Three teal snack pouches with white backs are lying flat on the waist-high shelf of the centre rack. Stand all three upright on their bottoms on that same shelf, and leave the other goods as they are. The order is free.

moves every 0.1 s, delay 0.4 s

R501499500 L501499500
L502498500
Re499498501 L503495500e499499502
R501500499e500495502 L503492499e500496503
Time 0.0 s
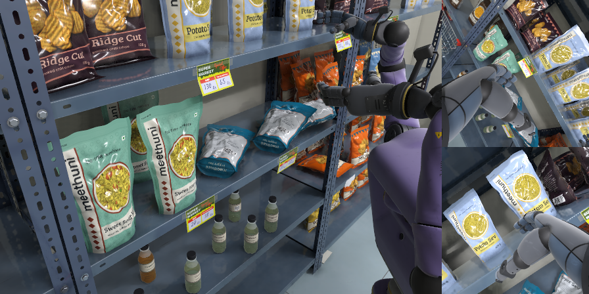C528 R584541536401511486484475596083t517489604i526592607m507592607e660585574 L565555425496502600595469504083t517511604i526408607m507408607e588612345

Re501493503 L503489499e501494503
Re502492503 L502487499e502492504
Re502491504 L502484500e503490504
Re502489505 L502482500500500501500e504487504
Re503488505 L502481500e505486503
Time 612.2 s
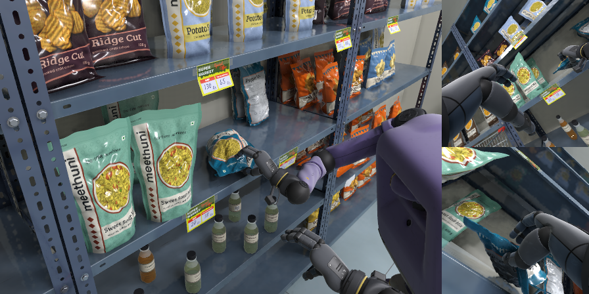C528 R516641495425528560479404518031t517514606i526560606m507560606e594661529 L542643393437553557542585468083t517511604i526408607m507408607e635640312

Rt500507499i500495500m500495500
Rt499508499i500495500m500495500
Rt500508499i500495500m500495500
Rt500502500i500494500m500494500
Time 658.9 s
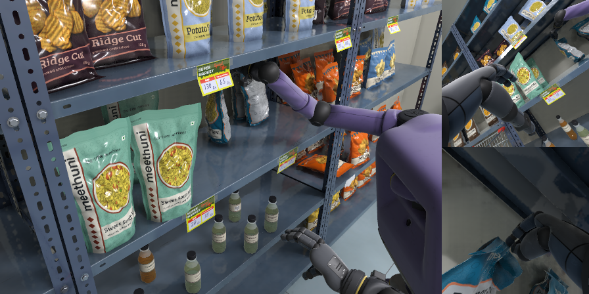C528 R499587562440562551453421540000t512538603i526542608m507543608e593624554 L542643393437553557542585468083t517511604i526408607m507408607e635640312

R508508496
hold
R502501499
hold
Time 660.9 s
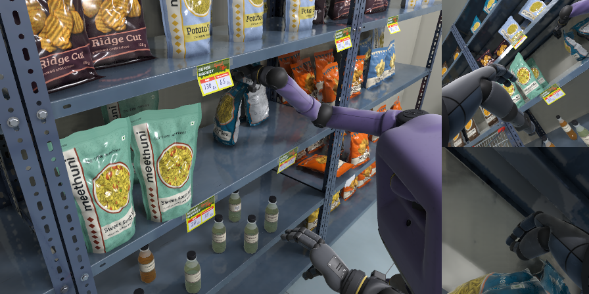C528 R506591562439561551453421539000t516539602i526543606m507543606e597628560 L542643393437553557542585468083t517511604i526408607m507408607e634640312

hold
Rt502506498i500494497m500498499
Rt503516494i500487493m500494497
Rt504521491i500485491m500492496
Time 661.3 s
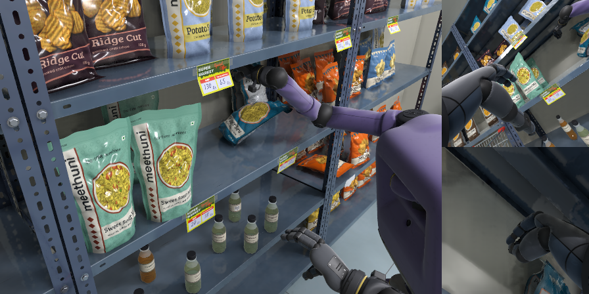C528 R506591562439561551453421539000t517534603i526544606m507544606e597628560 L542643393437553557542585468083t517511604i526408607m507408607e634640311

Rt502512496i500490495m500496498
Rt502503499i500496498m500499500
Rt501495501i500501501m500502501
hold
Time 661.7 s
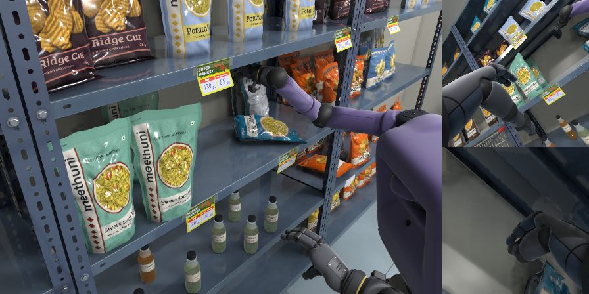C528 R506591562439561551453421539000t518535603i526542606m507542606e597628560 L542643393437553557542585468083t517511604i526408607m507408607e634640311

hold
hold
hold
Rt501506498i500495497m500498499
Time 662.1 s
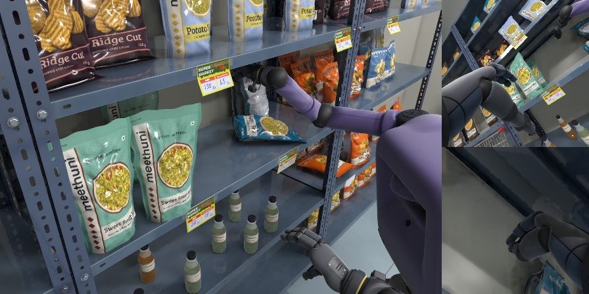C528 R506591562439561551453421539000t518535603i526542606m507542606e597628560 L542643393437553557542585468083t517511604i526408607m507408607e634640311

R501498500t502516493i500489493m500494496
Rt503521490i500485490m500492495e494508490
R501497499t502512495i500491495m500496498e491515484
Rt502503499i500496499m500499500e490517481
Rt501495501i500502501m500502501e490516481
R502498500t500495501e491515480
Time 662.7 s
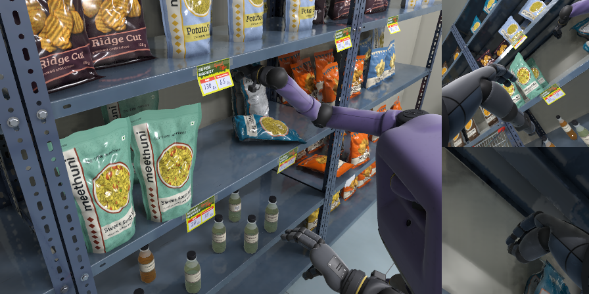C528 R505591562439561551453421539000t518535603i526542606m507542606e597628560 L542643393437553557542585468083t517511604i526408607m507408607e634640311

R502497500e491513478
Re491512476
R502498500t501505498i500496498m500498499e492510478
Rt502515494i500490494m500494497e495506487
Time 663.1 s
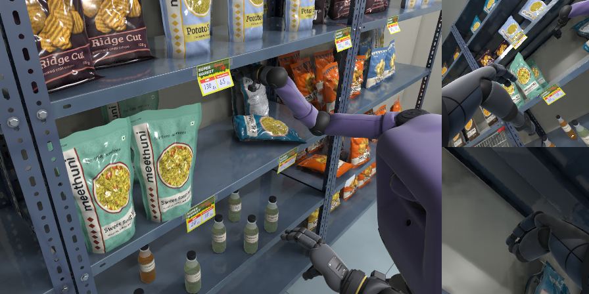C528 R505591561439562550453421539000t517535603i526542606m507542606e593635553 L542643393437553557542585468083t517511604i526408607m507408607e634640312

Rt500497502i500502502m500501501
Ri500504502
Rt500495502
Rt500499501m500501500
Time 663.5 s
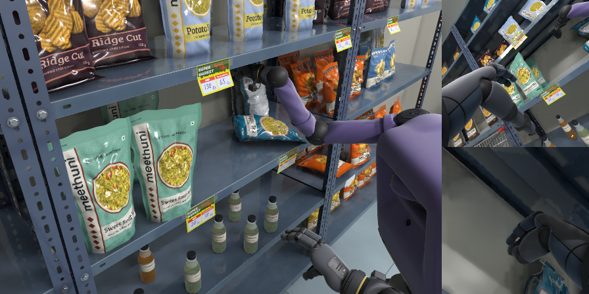C528 R506591562440562550452421539000t517532603i526543606m507543606e590640544 L542643393437553557542585468083t517511604i526408607m507408607e635640312

Ri500501500
R503500499t500493501i500512500m500510500
R509502494500501501500t500481501i500519500m500521500
R517504488500502501500t500477501i500524500m500525500
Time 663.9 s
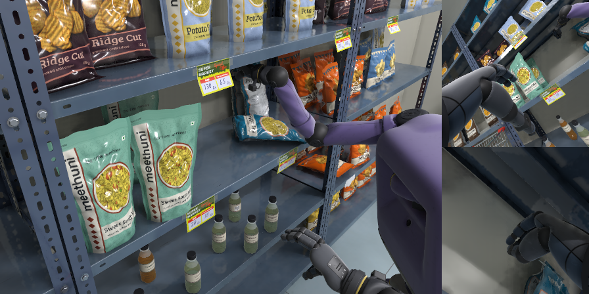C528 R506591561440562550452421539000t517530605i526545607m507545607e589641543 L542643393437553557542585468083t517511604i526408607m507408607e634640312

R527507480500504501500t500482500i500520500
R536511475501505501500t500491500i500511499m500511499
R542514472501506501500
R543516472500506501500t500499500
R541517474500507501500
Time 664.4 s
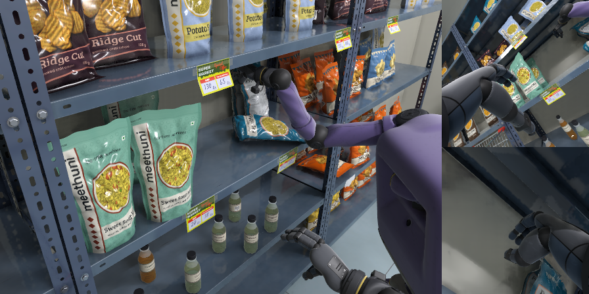C528 R509593559440561551454421540029t517517606i526562607m507562607e590643542 L542643393437553557542585468083t517511604i526408607m507408607e634640312

R538517478501508501500e507516495
R535519483502509501500e508519492
R533521488502510501500e510527481
R532524490502511502500e514535470
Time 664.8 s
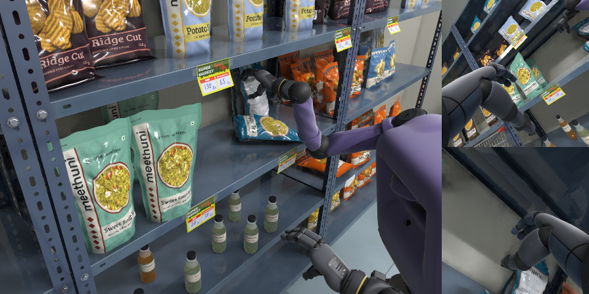C528 R526598547443560557459420543049t517508606i526573607m507573607e593653539 L542643393437553557542585468083t517511604i526408607m507408607e634640312

R534527492502512502500e519536470
R534529494503514502500e523532482
R532530497503514502500e525528489
R529530499503513501500e528527489
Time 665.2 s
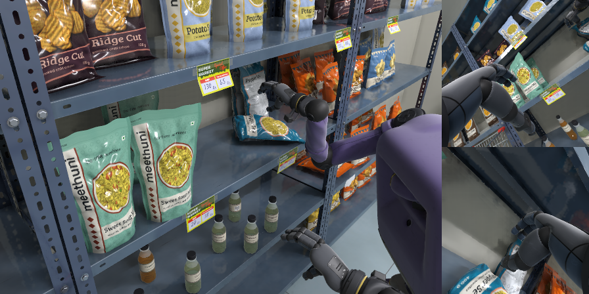C528 R541607539450557565466418545049t517507606i526573606m507573606e597663535 L542643393437553557542585468083t517511604i526408607m507408607e634640312

R526529501502512501500e527523492
R521527503501510501500
R516525506501508500500
R511523510501506500500e523514499
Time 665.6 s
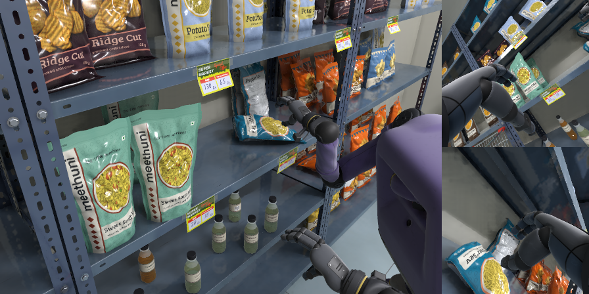C528 R555620537462553576477415548050t517507606i526573606m507573606e606677526 L542643393437553557542585468083t517511604i526408607m507408607e634640312

R507523512500505500500e524514495
R504522513499504500500
R503519513500504500500
R502514511
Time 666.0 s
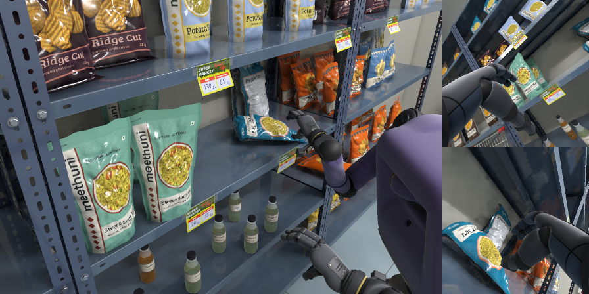C528 R565632538473550582485414548050t517507606i526573606m507573606e618685525 L542643393437553557542585468083t517511604i526408607m507408607e634640312

R501509507500501500500
R501504504
hold
hold
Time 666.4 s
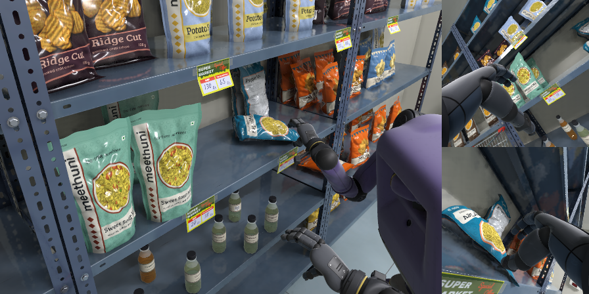C528 R567642543479550584488413549050t517507606i526573606m507573606e627690525 L542643393437553557542585468083t517511604i526408607m507408607e634640312

hold
hold
hold
R500499501
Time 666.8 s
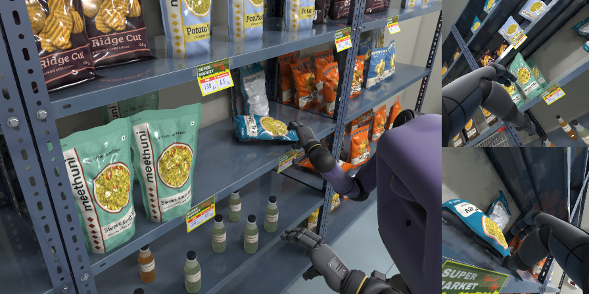C528 R567645545480550584489413549050t517507606i526573606m507573606e629691527 L542643393437553557542585468083t517511604i526408607m507408607e634640312

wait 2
R500503506502502500500t500502500i500498500m500498500e503502497
R499506511503504501500t500503500m500499500e506503498
R499506513502503501500t500512499i500492499m500496500e507502498
R499503514t500504500i500497500m500498500e505501501
R500501513t501513498i500490498m500494499
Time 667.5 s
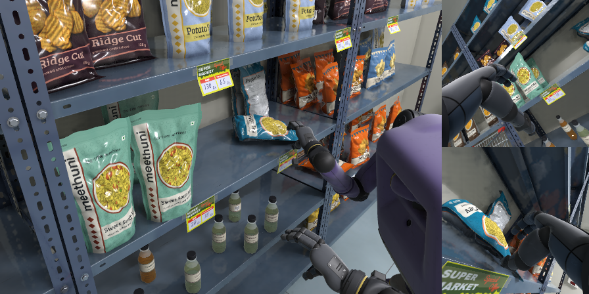C528 R567645546480549585489413548049t517507606i526573606m507573606e629691527 L542643393437553557542585468083t517511604i526408607m507408607e634640312

R501499513t500498500i500499500m500499500
R502499513
R503499513t499493501
R504499513t499495500
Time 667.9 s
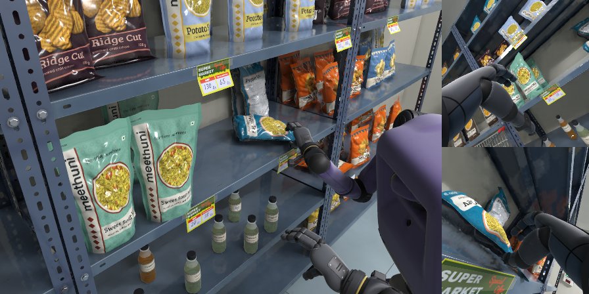C528 R566647551483547587491412546038t517515605i526568606m507569606e632692526 L542643393437553557542585468083t517511604i526408607m507408607e634640312

R505499512t500497500
R505498512t500499500
R505498510t500501500
R503499506
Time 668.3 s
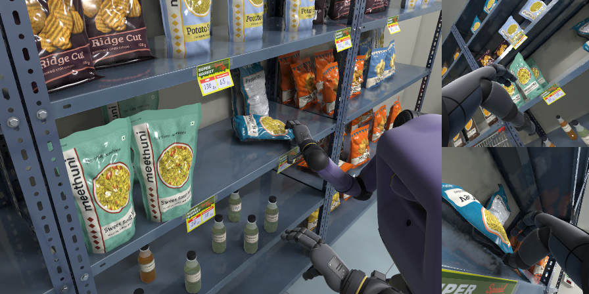C528 R567647557483547587491412546039t517513606i526567606m507567606e634692529 L542643393437553557542585468083t517511604i526408607m507408607e634640312

Rt500502500
hold
Rt500502500
hold
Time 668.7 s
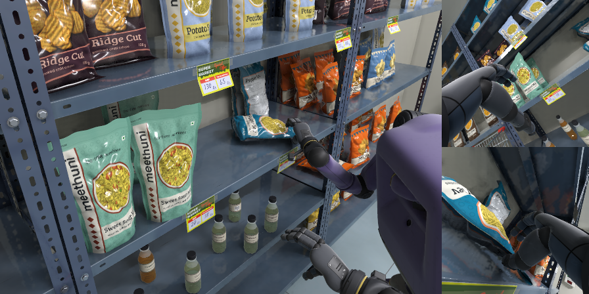C528 R569647561483547586491412546041t517511606i526567606m507567606e636692532 L542643393437553557542585468083t517511604i526408607m507408607e634640312

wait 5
R501499503493500498500
R500499506486500497500
R500498506483500496500
R500499506483500496500e477494489
R500499506483500497500e477492491
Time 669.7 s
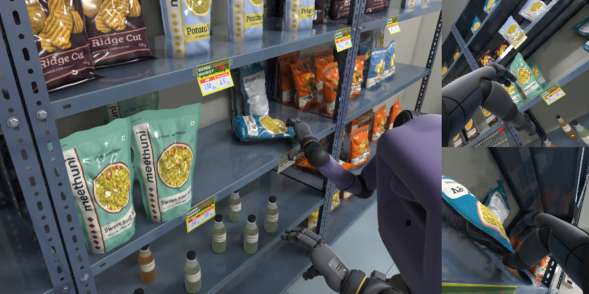C528 R569647561483548586491412547039t517512606i526567606m507567606e636692532 L542643393437553557542585468083t517511604i526408607m507408607e634640312

R500499506484500497500t500502500e478492491
R501499503490500498500e486494494
hold
R501499501499500500500t500501500i500501500
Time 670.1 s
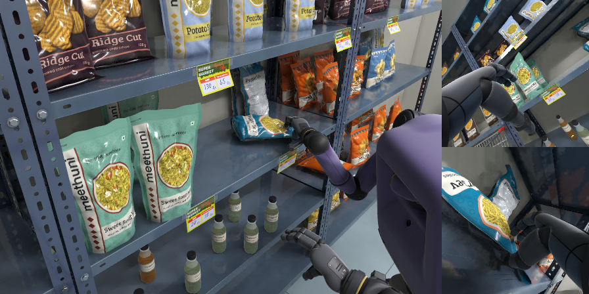C528 R568648563486569571487428568039t517512606i526567606m507567606e628690527 L542643393437553557542585468083t517511604i526408607m507408607e634640312

hold
hold
hold
R501500500502500500500t500505500i500495500m500495500
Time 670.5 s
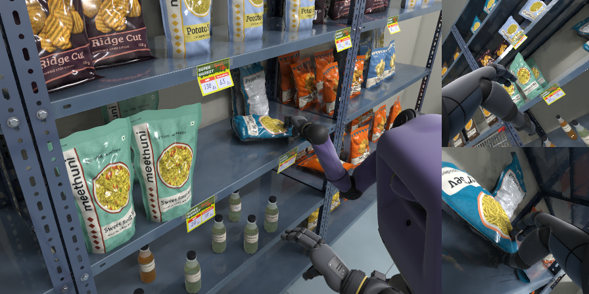C528 R568648564488578562485437576039t517513606i526568606m507568606e623688525 L542643393437553557542585468083t517511604i526408607m507408607e634640312

R501501500504500501500
R501501501504500501500
R501500501504500501500t500505500i500495500m500495500
R501501501504500501500i500495500m500495500
R501501501504500501500t500504500i500495500m500495500
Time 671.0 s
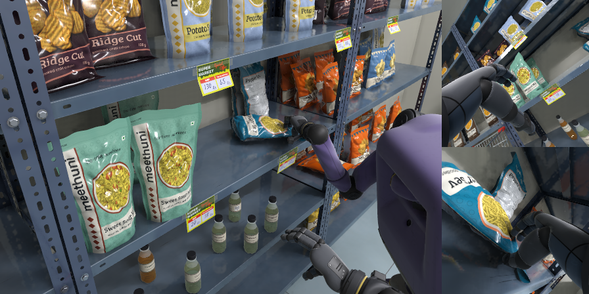C528 R568648564488577562485437576038t517514606i526567606m507567606e623688525 L542643393437553557542585468083t517511604i526408607m507408607e634640312

R501501501504500501500t500505500i500495500m500495500
R501501501504500501500t500505500i500495500m500495500
R501501501504500501500t500506500i500494500m500494500
R501501501504500501500t500506500i500494500m500494500
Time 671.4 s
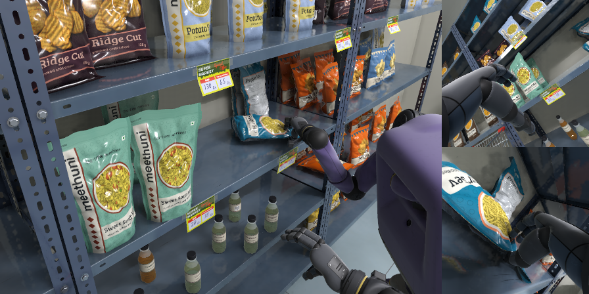C528 R568649564487573567486432572029t517517606i526562607m507562607e626690526 L542643393437553557542585468083t517511604i526408607m507408607e634640312

R501501502504500501500t500506499i500499499m500493499
R501501502504500501500t500507499m500493499
R501501502504500501500t500507499m500493499
R501501502504500500500
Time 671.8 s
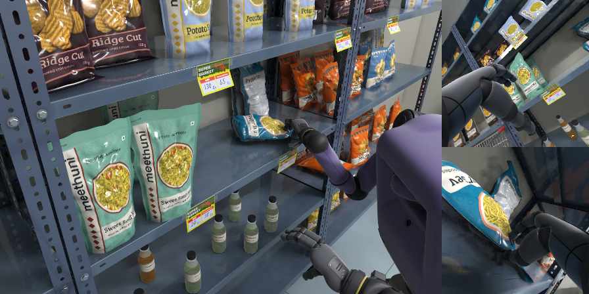C528 R568649565486568572487427567023t517520606i526559607m507559607e629691528 L542643393437553557542585468083t517511604i526408607m507408607e634640312

R501502501t500506499
R501502499
hold
Rt500505500m500496499
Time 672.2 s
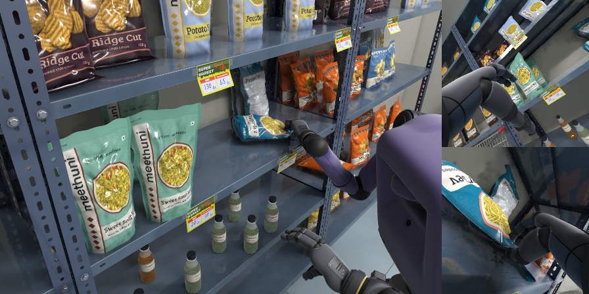C528 R568650565485563576488423562016t517524606i526556607m507556607e632691529 L542643393437553557542585468083t517511604i526408607m507408607e634640312

Rm500498499
Rt500505500
Rt500507499m500498499
R501498501t500507499m500498499
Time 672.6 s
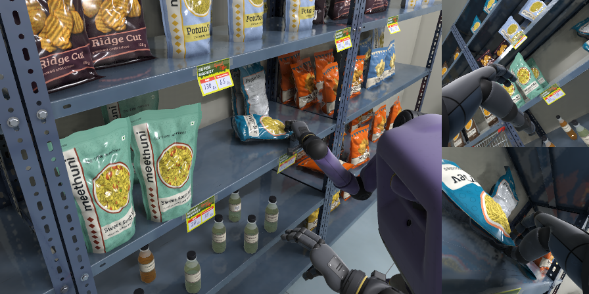C528 R568650565485562577488421560014t517527606i526557607m507556607e633692529 L542643393437553557542585468083t517511604i526408607m507408607e634640312

R501494499502500501500t500507498i500495499m500497499
R501488497504500501500t501515494i500488496m500493498
R500480494505500501500t503524489i500482493m500489497
R500476493504500501500t503525488i500481492m500489496
R500483495e490495503
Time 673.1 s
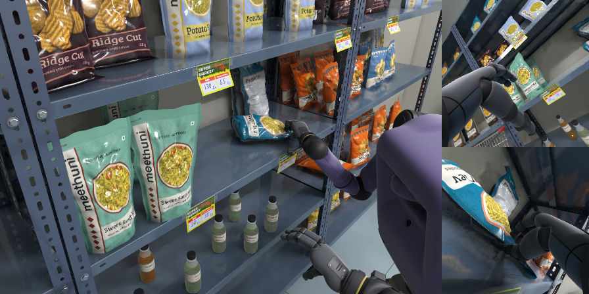C528 R568650565485562577488421561013t517530606i526559607m507559607e633692529 L542643393437553557542585468083t517511604i526408607m507408607e634640312

R501493498501499501500m500492497e497497504
Ri500484492
hold
Ri500483492
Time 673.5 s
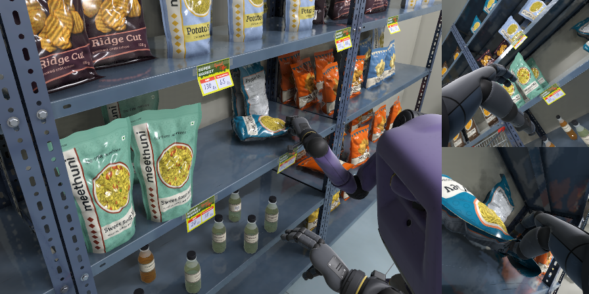C528 R568643563485557581489418556000t517540603i526554606m507554606e629690529 L542643393437553557542585468083t517511604i526408607m507408607e634640312

hold
Rm500491496
hold
hold
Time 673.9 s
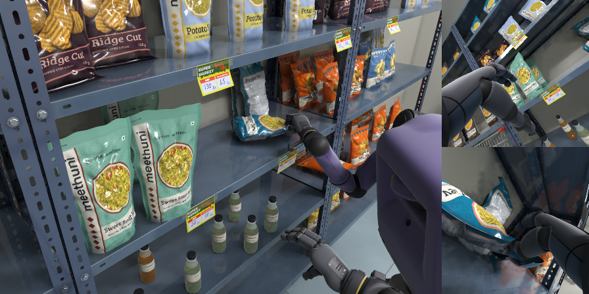C528 R568642562484556581489417555000t517541602i526554606m507554606e629690530 L542643393437553557542585468083t517511604i526408607m507408607e634640312

hold
hold
hold
hold
hold
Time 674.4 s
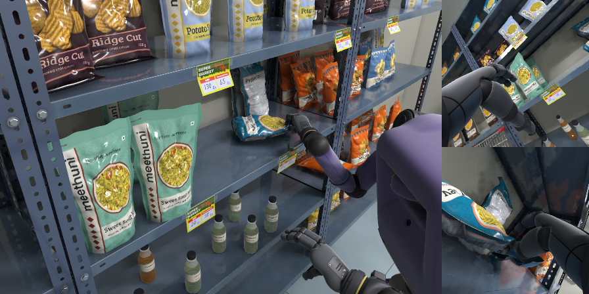C528 R568642562484556581490417555000t517541602i526554606m507554606e629690530 L542643393437553557542585468083t517511604i526408607m507408607e634640312

hold
hold
hold
hold
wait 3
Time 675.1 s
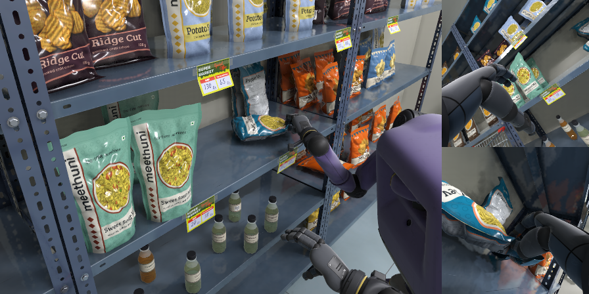C528 R568642562484556581490417555000t517543601i526555607m507555607e629690530 L542643393437553557542585468083t517511604i526408607m507408607e634640312

hold
hold
hold
hold
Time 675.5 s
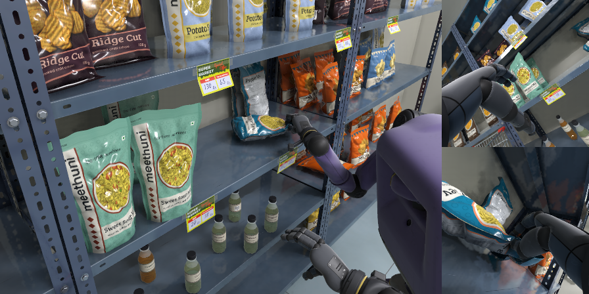C528 R568642562484556581490417555000t517543601i526555607m507555607e629690530 L542643393437553557542585468083t517511604i526408607m507408607e634640312

hold
hold
hold
hold
hold
hold
hold
hold
hold
hold
Ri500481491
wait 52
Re498496512
Re497491525
R501499501e497488529
R501499501500500499500e497486529
R501499500e497485528
R501500500e496484527
Re497486522
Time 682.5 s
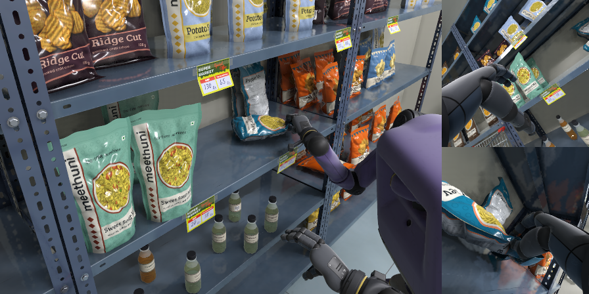C528 R568642562484556581490417555000t517543601i526555607m507555607e628688536 L542643393437553557542585468083t517511604i526408607m507408607e634640312

hold
R502498500
hold
hold
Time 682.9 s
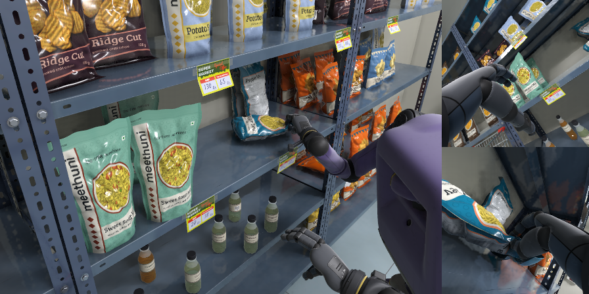C528 R567642562484556581489417555000t517543601i526555607m507555607e628682548 L542643393437553557542585468083t517511604i526408607m507408607e634640312

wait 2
R498494496501499498500e495502493
R495488490502497495500e489504485
R492481483504495492500e483505476
R489476477505493490500e478504469
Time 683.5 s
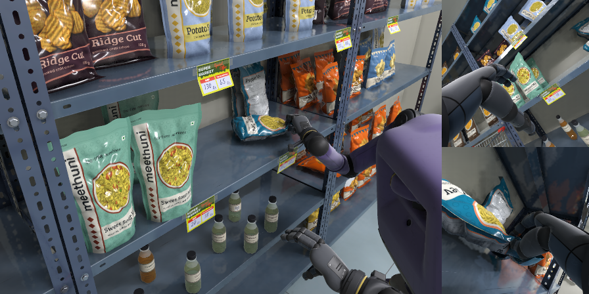C528 R568642562484556581489417555000t517543601i526555607m507555607e627680551 L542643393437553557542585468083t517511604i526408607m507408607e634640312

R486471474506491487500e474502462
R485468473507490486500m500489495e474500457
R485469474508490487500e475495463
R485471477508490487500t501517491e477489478
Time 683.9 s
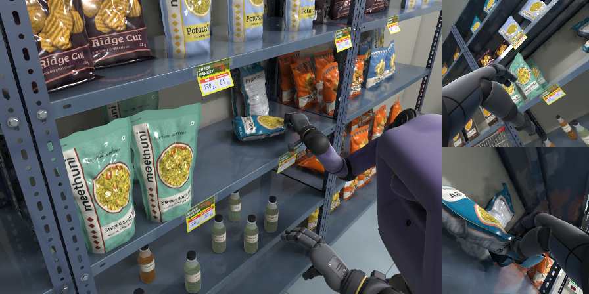C528 R565638558485555582481417552000t517543601i526555607m507555607e623681545 L542643393437553557542585468083t517511604i526408607m507408607e634640312

R484475482508489487500e479485491
R483477487507489488500e482484498
R481479490507489489500e483484501
R479478493507488490500
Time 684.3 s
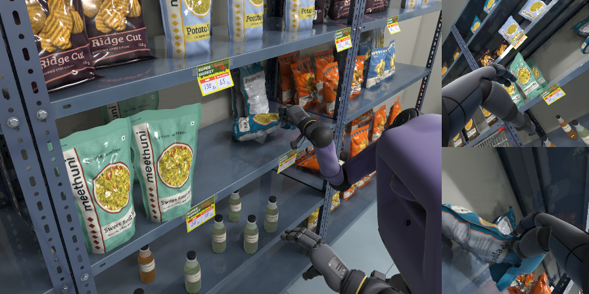C528 R558626547484551585457419540000t519542602i526554607m507554607e612681528 L542643393437553557542585468083t517511604i526408607m507408607e634640312

R477479496508486490500
R476479498508486490500
R476480500509486490500
R476481501509486491500
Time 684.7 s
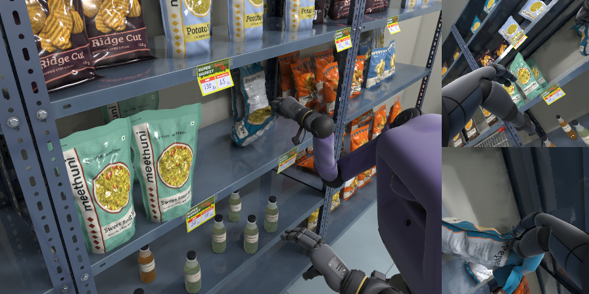C528 R549616540478545587437426523000t519542602i526554607m507554607e603673526 L542643393437553557542585468083t517511604i526408607m507408607e634640312

R478484502509486492500
R481486503508487493500
R489491503505492496500
R497495501502497499500
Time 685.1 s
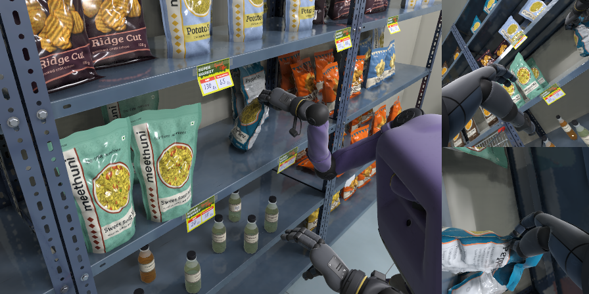C528 R538607539467539586424435500000t519542603i526553606m507553606e597666529 L542643393437553557542585468083t517511604i526408607m507408607e634640312

hold
hold
hold
hold
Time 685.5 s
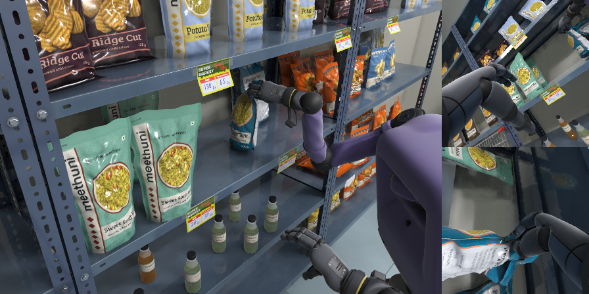C528 R529602540456534583419444480000t518541603i526553606m507553606e595661533 L542643393437553557542585468083t517511604i526408607m507408607e634640312

hold
Rt502518490
hold
hold
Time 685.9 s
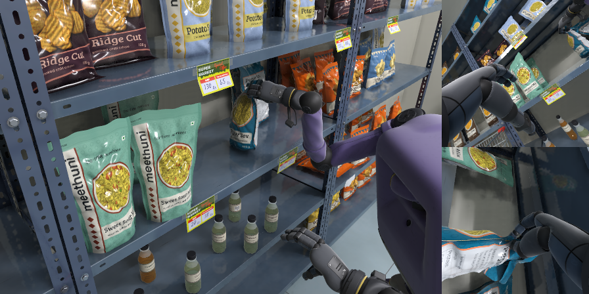C528 R529602540456534583419445480000t518541603i526553606m507553606e595661533 L542643393437553557542585468083t517511604i526408607m507408607e634640312

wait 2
Re501496510
R501499500e503490523
Re504485530
R501499501e505482531
R501500501e505480529
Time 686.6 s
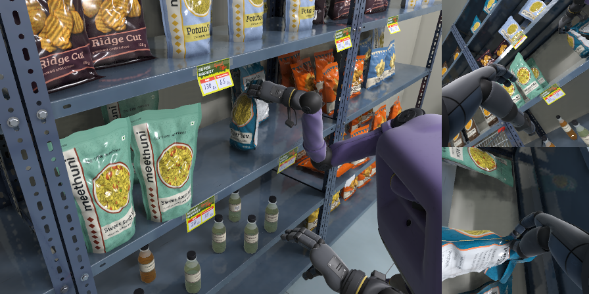C528 R529602540456534583419445480000t518541603i526553606m507553606e595661533 L542643393437553557542585468083t517511604i526408607m507408607e634640312

Re505479527
R502499501e505478524
R502499501500500499500e505476522
R501499501e505479518
